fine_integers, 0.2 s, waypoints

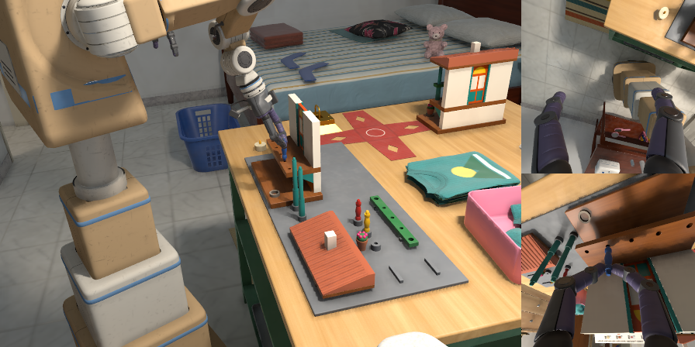R 432 -189 935, 32 -26 -91, 67 75 2, 6, tips 0 -11 145, 0 12 146. L 358 310 1109, 0 0 -100, 0 -100 0, 126, tips 0 75 146, 0 -74 147. Base. Camera -229 -1121 1457, 47 75 -47, 82 -56 -7
43240,-18896,93465,9781,25494,-1827,649,0,-1137,14528,0,1172,14578,35764,30959,110875,31398,12,-30,12610,0,7457,14601,0,-7408,14653,0,0,0

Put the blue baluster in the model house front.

43207,-18910,93141,9774,25490,-1814,0,0,353,13831,0,-1072,13503,35757,30959,110877,31409,13,-15,12610,0,7458,14601,0,-7407,14653,11,17,0
